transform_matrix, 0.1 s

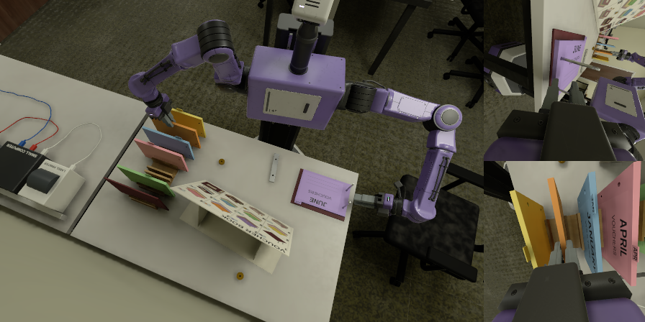R 231 -466 157, 4 26 -97, 98 -17 0, 9. L 372 338 48, -17 -89 -43, -10 -42 90, 24. Base. Camera 775 -68 1048, -43 -8 -90, -19 98 1
right matrix: 0.168 0.985 0.042 0.231 0.951 -0.173 0.258 -0.466 0.261 -0.004 -0.965 0.157; gripper: 0.009
left matrix: 0.981 -0.103 -0.165 0.372 -0.194 -0.419 -0.887 0.338 0.022 0.902 -0.431 0.048; gripper: 0.024
base: 0.000 0.000 0.000

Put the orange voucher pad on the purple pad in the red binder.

right matrix: 0.235 0.972 -0.016 0.242 0.919 -0.217 0.329 -0.446 0.317 -0.093 -0.944 0.196; gripper: 0.000
left matrix: 0.938 -0.222 -0.266 0.367 -0.329 -0.330 -0.885 0.320 0.109 0.918 -0.382 0.103
